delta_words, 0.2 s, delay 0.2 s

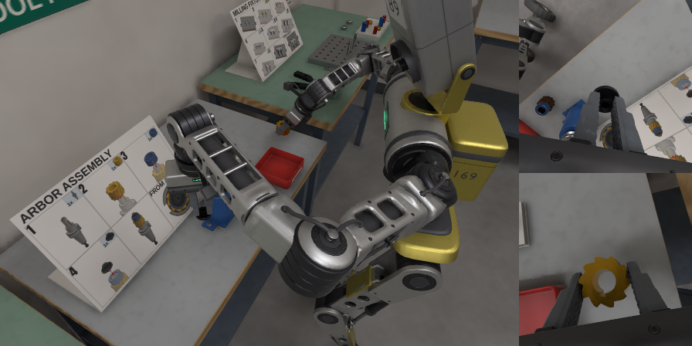R 91 765 1022, -46 85 25, 47 0 88, 49. L -111 564 476, 0 100 0, -99 0 -17, 15. Base. Camera 1642, 1 70 72, 100 -1 0

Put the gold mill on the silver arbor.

R left 32 up 41 near 39 ccw 18 close 15 L right 0 close 15
